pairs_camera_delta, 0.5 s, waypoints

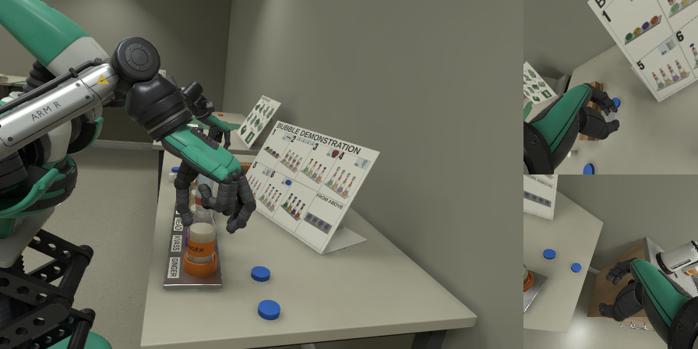R -73 64 478, -12 95 30, 99 10 7, 47, tips 15 15 124, 24 78 125, 6 78 125, -10 40 66, -21 39 59. L -155 -79 1181, -12 94 31, -80 9 -59, 13, tips 15 -33 124, 23 -60 125, 6 -62 125, -10 -43 57, -22 -41 52. Base. Camera 1231, 12 -95 -30

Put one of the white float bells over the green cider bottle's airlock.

R: position x=+0 y=+0 z=+0 grip=+1 thumb thumb_x=+0 thumb_y=-1 thumb_z=+0 index index_x=+0 index_y=+1 index_z=+0 middle middle_x=+0 middle_y=+1 middle_z=+0 ring ring_x=+0 ring_y=+0 ring_z=+0 little little_x=+0 little_y=+0 little_z=-1 | L: position x=+1 y=-41 z=-120 rotation rx=-1.5 ry=+9.3 rz=+3.2 grip=-13 thumb thumb_x=+0 thumb_y=-7 thumb_z=-2 index index_x=+0 index_y=+3 index_z=-1 middle middle_x=+0 middle_y=+5 middle_z=-2 ring ring_x=-1 ring_y=-1 ring_z=-1 little little_x=+0 little_y=+0 little_z=+0 | base forward=+0 left=+0 turn_left=+0.0
